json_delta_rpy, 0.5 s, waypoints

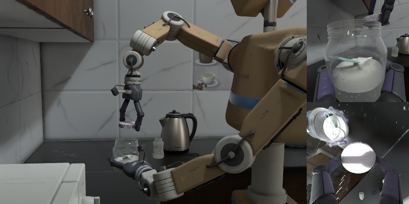R 447 -181 249, 5 2 -100, 54 -84 1, 72, tips 0 -44 146, 0 45 146. L 476 -102 158, 42 -90 14, -91 -42 0, 59, tips 0 41 144, 0 -35 145. Camera 472 1043 485, -9 -99 -12, -100 9 0

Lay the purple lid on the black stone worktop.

{"right": {"position": {"x": -29.4, "y": -157.4, "z": -41.8}, "rotation": {"roll": 2.4, "pitch": -3.3, "yaw": -21.0}, "grip": 0.45, "thumb": {"thumb_x": 0.0, "thumb_y": 34.7, "thumb_z": -8.4}, "index": {"index_x": 0.0, "index_y": -48.1, "index_z": -14.9}}, "left": {"position": {"x": -41.9, "y": -10.0, "z": 0.7}, "rotation": {"roll": 0.1, "pitch": 0.0, "yaw": 0.2}, "grip": 0.35, "thumb": {"thumb_x": 0.0, "thumb_y": -34.4, "thumb_z": -8.9}, "index": {"index_x": 0.0, "index_y": 43.8, "index_z": -16.8}}}
